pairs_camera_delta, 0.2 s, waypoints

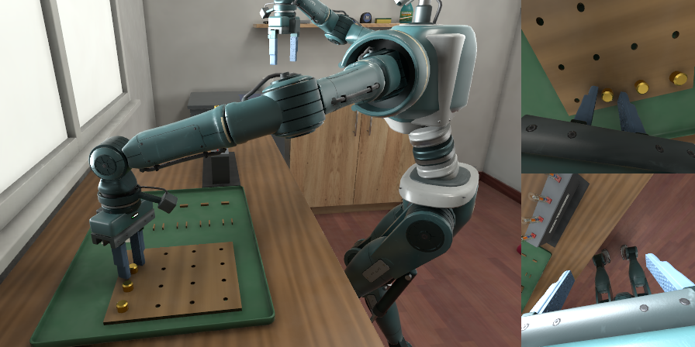R 72 -353 1162, 0 93 38, 55 -32 77, 110. L -237 168 695, 1 93 38, -35 35 -87, 32. Base. Camera 442, 0 -93 -38

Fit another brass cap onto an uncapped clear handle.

R: position x=+0 y=+0 z=+0 | L: position x=+0 y=-1 z=-1 rotation rx=-0.1 ry=+0.2 rz=+0.2 grip=-21 | base forward=+0 left=+0 turn_left=+0.0
